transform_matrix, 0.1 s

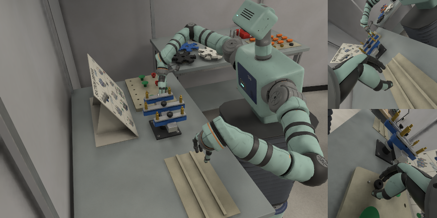R 475 -207 18, 0 0 -100, 37 93 0, 36, tips 13 15 105, 17 63 105, 3 64 105. L 442 356 140, 1 0 -100, -13 99 0, 36, tips 13 -15 104, 18 -64 105, 3 -63 105. Base. Camera 656 911 750, -13 -80 -58, -98 18 -3
right matrix: -0.930 0.367 0.002 0.475 0.367 0.930 -0.001 -0.207 -0.002 0.000 -1.000 0.018; gripper: 0.036; thumb: 0.013 0.015 0.105; index: 0.017 0.063 0.105; middle: 0.003 0.064 0.105
left matrix: -0.992 -0.129 0.005 0.442 -0.129 0.992 0.000 0.356 -0.005 -0.001 -1.000 0.140; gripper: 0.036; thumb: 0.013 -0.015 0.104; index: 0.018 -0.064 0.105; middle: 0.003 -0.063 0.105
base: 0.000 0.000 0.000

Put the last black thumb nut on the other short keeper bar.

right matrix: -0.930 0.367 0.001 0.474 0.367 0.930 -0.001 -0.207 -0.001 -0.001 -1.000 0.017; gripper: 0.028; thumb: 0.013 0.022 0.105; index: 0.017 0.058 0.105; middle: 0.003 0.059 0.105
left matrix: -0.992 -0.129 0.005 0.441 -0.129 0.992 0.000 0.356 -0.005 0.000 -1.000 0.140
